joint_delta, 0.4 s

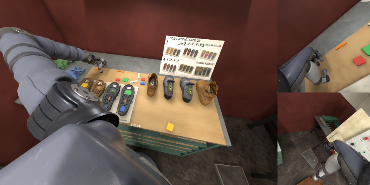R joints 71 91 -46 127 73 -90 58, 423 -422 364, 0 0 -100, 91 -42 0, 96, tips 15 -12 123, 21 106 124, 4 106 125, -13 107 122, -28 104 102. L joints 29 99 -75 79 104 -10 11, 369 710 77, 3 -2 -100, -86 -51 -2, 16, tips 16 -24 106, 17 -68 107, 6 -43 73, -10 -40 65, -21 -39 59. Torso joints 800. Base. Head 45 53. Camera 103 51 643, 42 42 -80, 70 -71 0

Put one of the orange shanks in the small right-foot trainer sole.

R499500499500500501500500t500500500 L526371634436215344693497t501497500i500501501m500500501r500500501l500500501 B500500500
